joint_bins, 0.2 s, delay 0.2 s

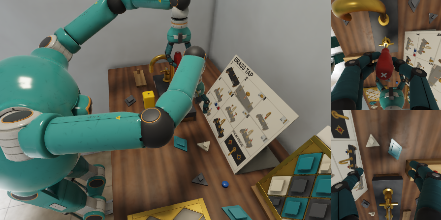R joints 110 44 -69 79 94 -97 -121, 557 -78 151, 0 0 -100, -100 -1 0, 104, tips 0 -61 146, 12 60 147, -12 60 147. L joints 136 48 -92 71 -61 95 42, 552 91 281, 0 0 -100, 99 -15 0, 17, tips 0 17 145, 12 -18 146, -12 -15 145. Torso joints 426. Base. Camera 342 -656 692, 15 74 -65, 98 -21 -2

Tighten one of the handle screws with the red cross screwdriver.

125 127 127 128 127 130 128 210 128 128 128 128 128 128 128 128 128 132 126 114 128 137 121 202 5 128 128 128 128 128 128 128 128 128 131 128 128 128
